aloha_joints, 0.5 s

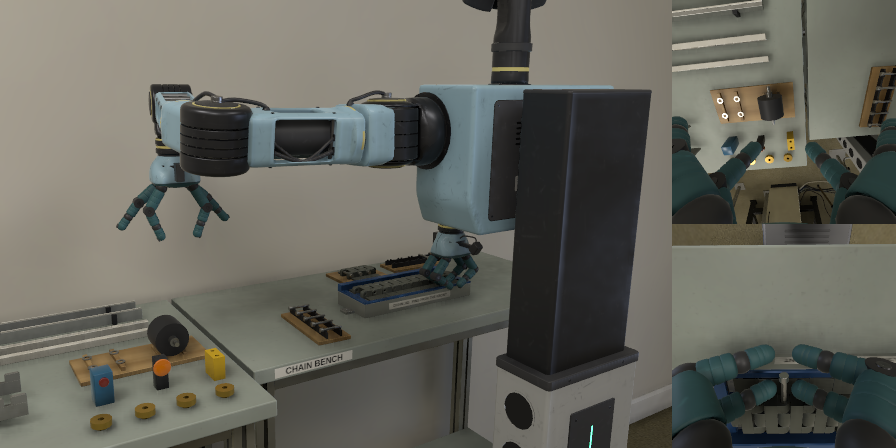R joints 57 46 -91 128 57 -85 -7, 307 -116 27, -1 0 -100, -1 100 0, 13, tips 19 -15 109, 19 14 109, -19 15 109, -19 -15 109. L joints 89 96 -82 109 -88 96 -83, 372 474 221, 0 0 -100, -11 -99 0, 112, tips 19 92 115, 19 -91 115, -19 -32 131, -19 31 132. Torso joints 766. Base. Camera -739 828 483, 83 -51 -22, -52 -85 1
[1.550, 1.676, -1.434, 1.895, -1.533, 1.682, -1.455, 1.00, 0.019, 0.092, 0.115, 0.019, -0.091, 0.115, -0.019, -0.032, 0.131, -0.019, 0.031, 0.132, 0.996, 0.803, -1.580, 2.226, 1.001, -1.483, -0.126, 0.12, 0.019, -0.015, 0.109, 0.019, 0.014, 0.109, -0.019, 0.015, 0.109, -0.019, -0.015, 0.109, 0.766, 0.000, 0.000, 0.000]

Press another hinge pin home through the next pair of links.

[1.550, 1.676, -1.434, 1.895, -1.533, 1.682, -1.455, 1.00, 0.019, 0.092, 0.115, 0.019, -0.091, 0.115, -0.019, -0.032, 0.131, -0.019, 0.031, 0.131, 0.973, 0.819, -1.602, 2.297, 0.952, -1.498, -0.068, 0.12, 0.019, -0.015, 0.109, 0.019, 0.015, 0.109, -0.019, 0.014, 0.109, -0.019, -0.015, 0.109, 0.766, 0.000, 0.000, 0.000]
